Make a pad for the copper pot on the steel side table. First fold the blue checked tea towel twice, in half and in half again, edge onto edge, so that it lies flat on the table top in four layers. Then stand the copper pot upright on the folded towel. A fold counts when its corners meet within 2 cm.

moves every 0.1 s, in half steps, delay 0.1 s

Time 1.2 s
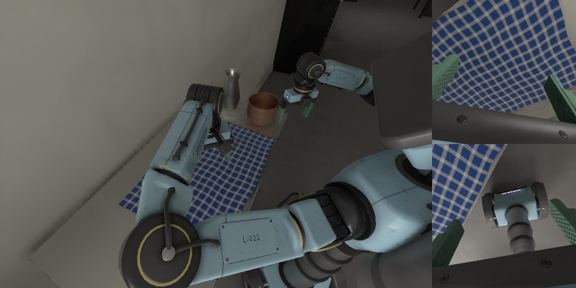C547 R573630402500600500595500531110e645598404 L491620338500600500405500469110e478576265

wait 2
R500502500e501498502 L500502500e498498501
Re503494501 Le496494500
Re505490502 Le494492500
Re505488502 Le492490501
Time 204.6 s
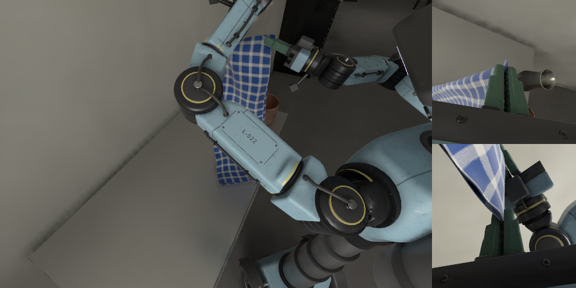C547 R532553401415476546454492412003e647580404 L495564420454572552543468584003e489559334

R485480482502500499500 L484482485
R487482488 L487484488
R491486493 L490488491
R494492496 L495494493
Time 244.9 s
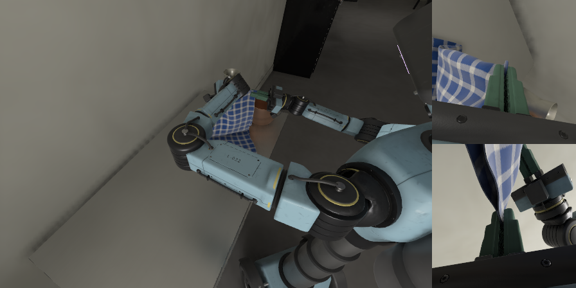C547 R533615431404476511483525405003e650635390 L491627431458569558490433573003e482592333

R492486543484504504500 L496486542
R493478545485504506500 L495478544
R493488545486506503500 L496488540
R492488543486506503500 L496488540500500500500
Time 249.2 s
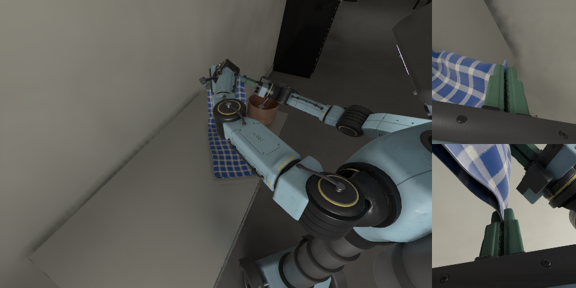C547 R525616460408476531471489405003e628623390 L484630464457568560491431572003e503593355

R494490472513494495500 L496490459495500498500
R496494472513494495500 L496496459
R495494470514494497500 L497500458497500499500
R496496467516494496500 L499502456497500499500
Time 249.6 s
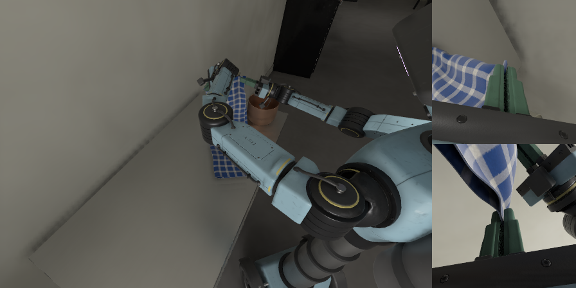C547 R524614454406476525474499403003e631626390 L483629455458570558490433574003e494592348

R498494465516494496500 L499502456
R500494466516496496500 L499502456498500501500
R500496466516496496500 L497502458498500501500
R498500467516496496500 L499504462
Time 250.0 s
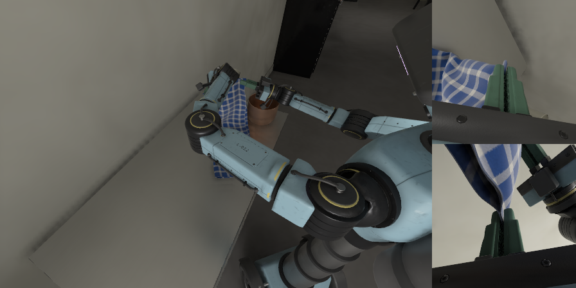C547 R523613446405476519478511403003e635628391 L483629445458570557490434574003e487593340

R498504467514494497500 L500508466
R500506466512494498500 L501510468
R503510469513496500500 L500510472502500499500
R503512473512498498500 L502510476
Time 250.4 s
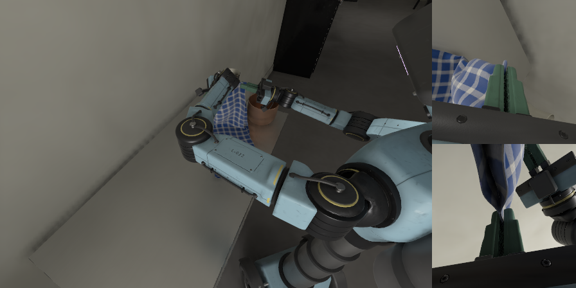C547 R523613439404477513482521404003e638631390 L483631438458571557490434574003e483594335

R502510478510498498500 L504510482
R502508482 L502508489
R500506489502498499500 L500506494
R500502496502500499500
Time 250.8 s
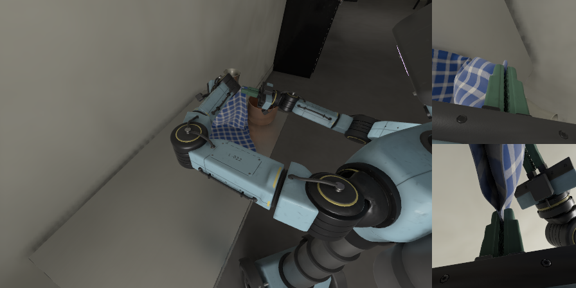C547 R524616434403477511483527405003e640633389 L484633434458570557490434574003e481595332

hold
hold
hold
hold
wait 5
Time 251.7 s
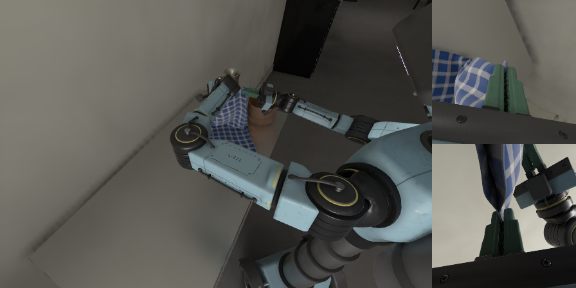C547 R524616434403477511483528405003e640634389 L484633434458570557490434574003e481595332

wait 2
L499498498503500501500
R499496498 L497494499
R499492498 L497490499
R501488497 L499486498
R501486497 L502486499
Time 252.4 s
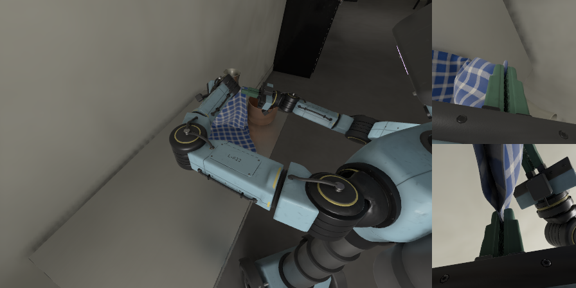C547 R523615434403477511483527405003e641633389 L483631434458570558490433573003e481594332

R500486496 L502486499
R499486496 L502486499
R499486498 L500486500
R499490498 L500490500
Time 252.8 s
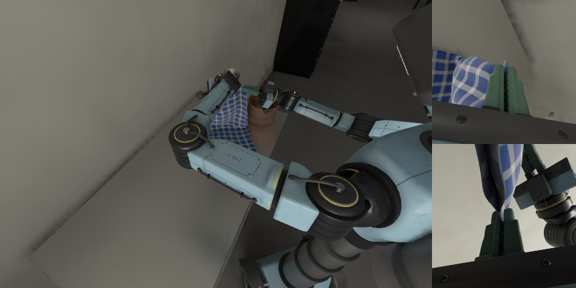C547 R523612433403477511483528405003e641632391 L484628434458570558490433573003e481593332

R501494497 L500494500
R502496499
L500498500
hold
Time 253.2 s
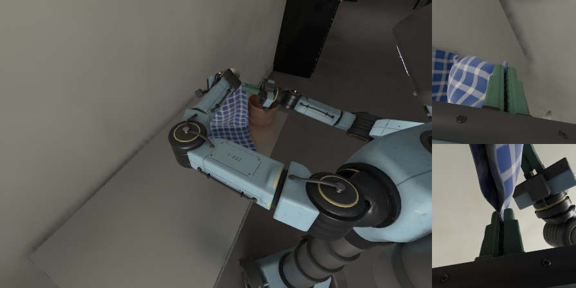C547 R524610433403477511483528405003e642631391 L484627434458570558490433573003e481593332

hold
hold
hold
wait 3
R501504497e497496491 L501504497e499492498
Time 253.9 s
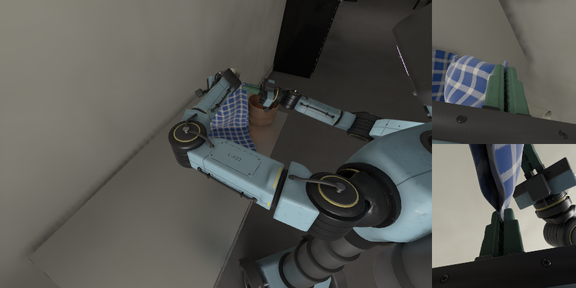C547 R524610433403477511483528405003e642631391 L484627434458570558490433573003e481593332

R502510493502498499500 L502508495
R501518487506496500500 L503514490
R502530482506496500500 L505524483
R502530478508496499500 L505526479
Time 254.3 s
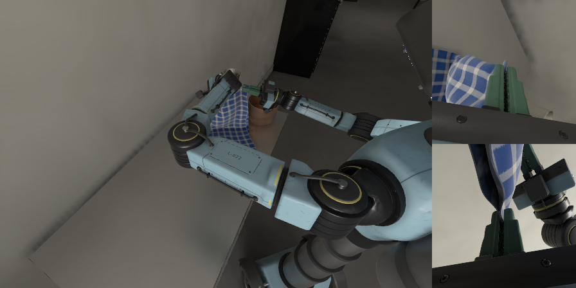C547 R524613431403477509484530406003e642633388 L484629432458570558490433573003e480593330

R507532472508496499500 L506528476
R509532471510496498500 L506528475
R509532471510496498500 L505528473
R507532472508496499500 L505530473500502500500
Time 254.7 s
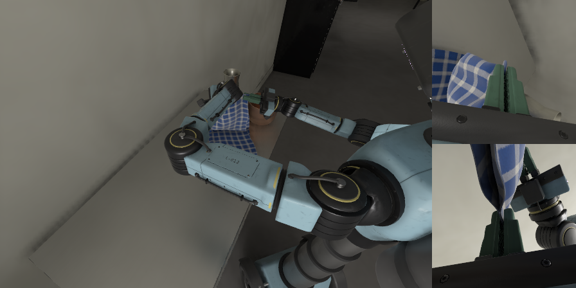C547 R525620425403477504487536408003e644638385 L486635427458569558490433573003e478595326

R507532472508496499500 L504530475
R509532471510496498500 L506532475
R509532471510496498500 L505532473
R505530473508496499500 L506528475503500501500
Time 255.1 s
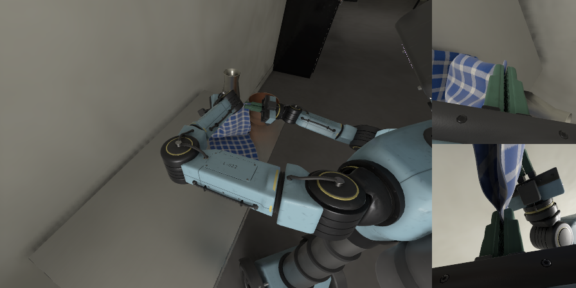C547 R527627419402478500490542410003e646642382 L487642421458569559491433573003e476598321

R503524473506496500500 L504522477
R504516482506498500500 L504516482
R505510490 L504510488
R502504495
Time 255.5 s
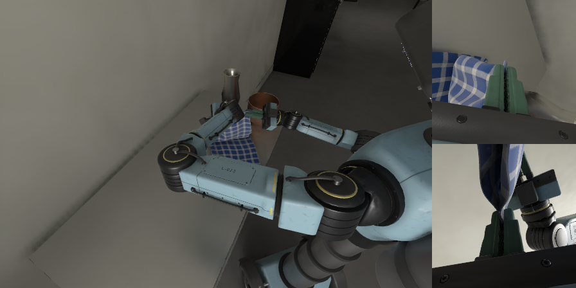C547 R528632414402478498492547412003e647645379 L488646416458569560492432573003e475600318

R499502498
hold
hold
hold
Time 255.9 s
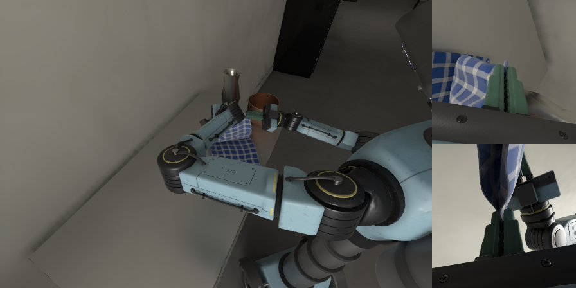C547 R528632414402478497492547412003e647645379 L488647416458569559492432573003e475600318

R500502500 L499502498
R500504496502500499500 L500504494
R503510490501500497500 L502510489502500499500
R505516485503500497500 L503514486
R506522483504498494500 L505518485
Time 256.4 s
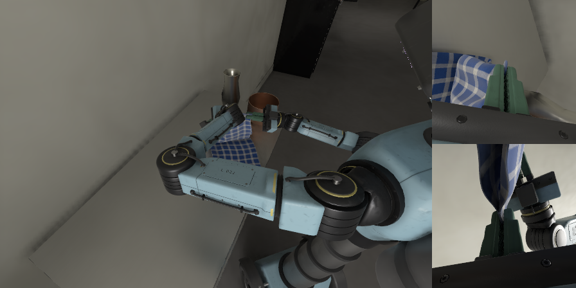C547 R529634412402480497492548413003e648646378 L488648414458568560491431572003e475601317

R508526480504498494500 L506520483502498499500
R509526479506498493500 L507522478503498501500
R508530476507498491500 L506522475503500501500
R507532474507498489500 L504524475
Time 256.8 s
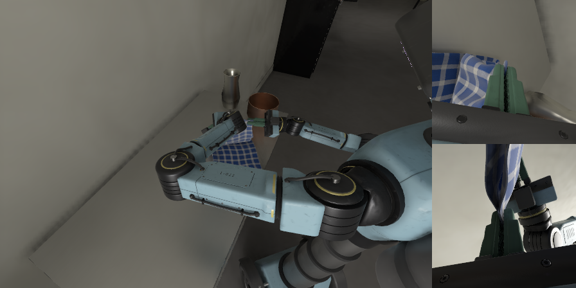C547 R530640408401485495496552415003e652647378 L489653410457567561491430571003e474603314

R510532475507498489500 L504526477502500499500
R512530474508498488500 L507524478
R511530477508498488500 L507524478502500499500
R508530476510498488500 L507524478504500499500
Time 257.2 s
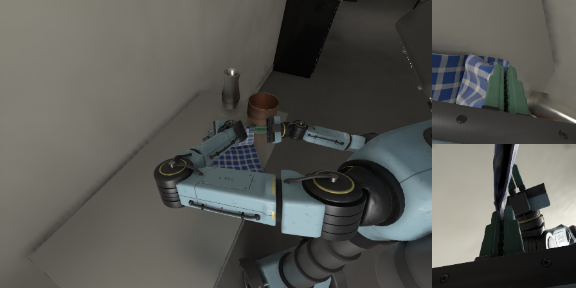C547 R533647402400494494502557418003e657647379 L491658405458567561491429570003e473605310

R508532476510498486500 L507524478
R509532478511498483500 L507524478502500499500
R509532478513496483500 L507524478502500499500e498502488
R507530478513496483500e513460540 L508524480504502499500
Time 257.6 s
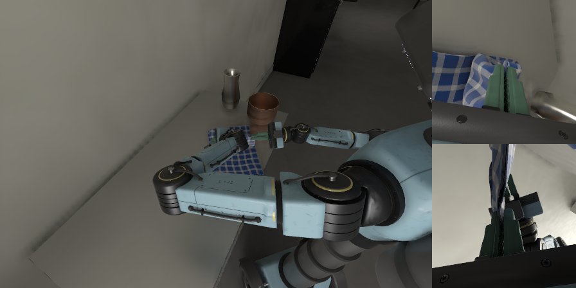C547 R534654397401506492510563423003e661643383 L492664400458566563491428569003e473606307

R507530478513496483500 L508522482504502499500
R508532482513494484500 L508524480504502499500
R508530480513494489500 L505524479
R509532478515494488500 L504524477504502499500
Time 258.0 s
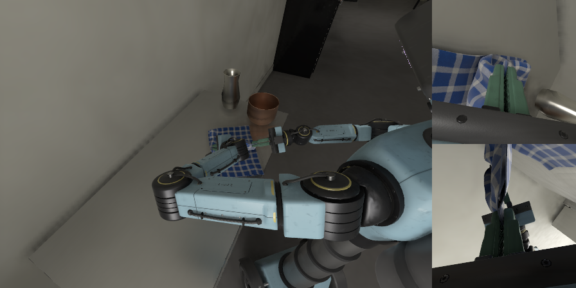C547 R536661393402518490520569430003e662636390 L494669396460564565491427567003e473608304

R510534475517492489500 L505522479504502499500
R509534479518492491500 L508522480506502500500
R509534479516492492500 L508522482506502500500
R508530482518492496500 L508522482506502498500
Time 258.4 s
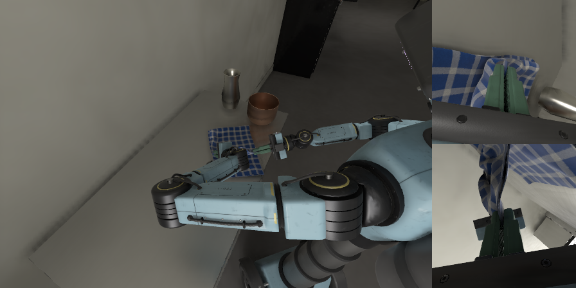C547 R538668388404526487528575440003e662633392 L495674391461562568492424564003e473610301

R508528482518492498500 L506518483
R509528484519492499500 L507516485504502499500
R508524486517492500500 L506514487504502499500
R505520492515492501500 L504512488504502499500
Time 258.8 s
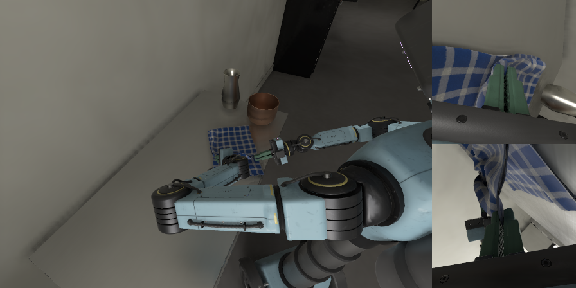C547 R540674384405528485532582453003e663636390 L497677388463561570491422562003e473612298

R504516494511492502500 L503508490504502500500
R505512496508494504500 L502506493
R504506499505498502500
hold
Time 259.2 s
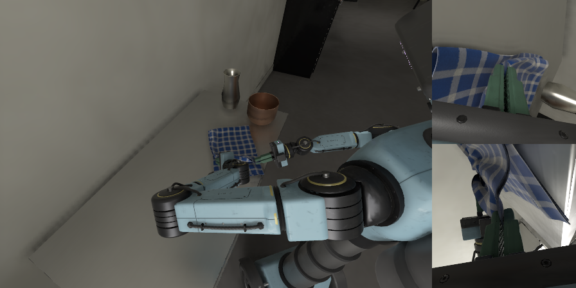C547 R540676383405528483532586460003e664641386 L497679386464559572492421561003e473612297

R500500500 L498500501
hold
hold
L499498503500500500515
L500496504500500500524
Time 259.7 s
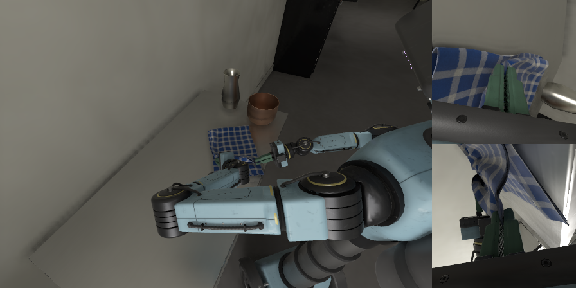C547 R540676383405528483532586460003e664641386 L497679386463559572492421561005e473612297

L499494503
L502494499500500500514
L502496495
L501498491
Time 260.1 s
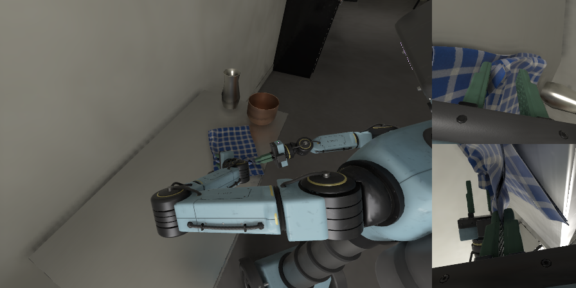C547 R540676383405528483532586460003e664641386 L497677386463559572492421561033e473612297

L502498482
L504498477
L505498473
L504498471
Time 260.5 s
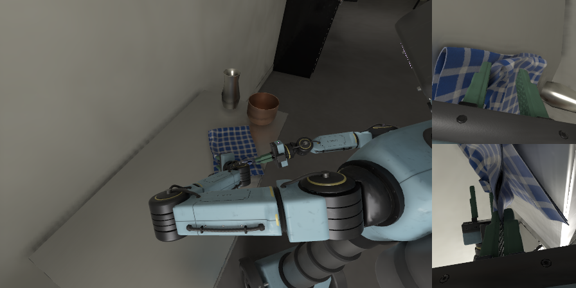C547 R540676383405528483532586460003e664641386 L498677382463559572492421561033e472611294

L503498469
L505498468
L503496469
L504492471
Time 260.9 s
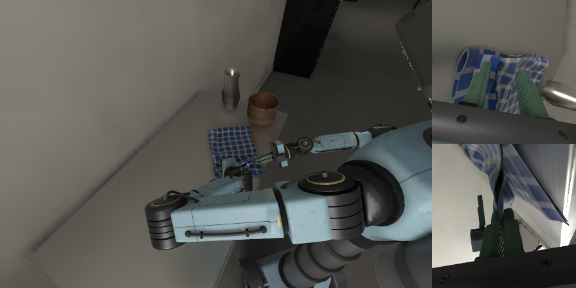C547 R540676383405528483532586460003e664641386 L499676375463559572492421561033e472609289

L502490470
L503488469
L503488473
L503486480
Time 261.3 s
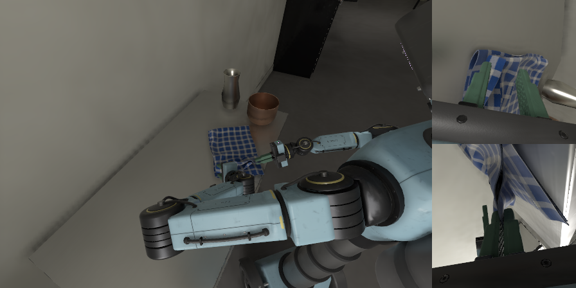C547 R540676383405528483532586460003e664641386 L500674369464559572492421561033e471606284

L501488485
L500490489
hold
hold
